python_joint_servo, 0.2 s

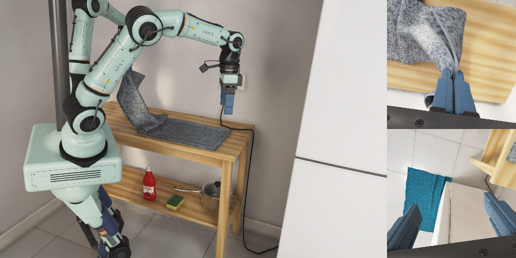R joints -15 25 -14 79 -15 74 26, 453 -213 1046, 0 0 -100, 34 94 0, 94. L joints -70 10 -118 99 -3 67 -2, 234 475 1058, -1 1 -100, -71 70 2, 6. Torso joints 335. Camera -43 -1098 1372, 36 85 -38, 93 -38 3
right.servo_j([-0.269, 0.430, -0.239, 1.375, -0.261, 1.295, 0.453])
right.gripper.move(0.094)
left.servo_j([-1.219, 0.169, -2.057, 1.732, -0.048, 1.178, -0.028])
left.gripper.move(0.006)
torso.move(0.335)

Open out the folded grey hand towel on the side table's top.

right.servo_j([-0.269, 0.429, -0.239, 1.377, -0.261, 1.294, 0.453])
left.servo_j([-1.146, 0.074, -2.134, 1.741, -0.093, 1.103, -0.170])
left.gripper.move(0.007)
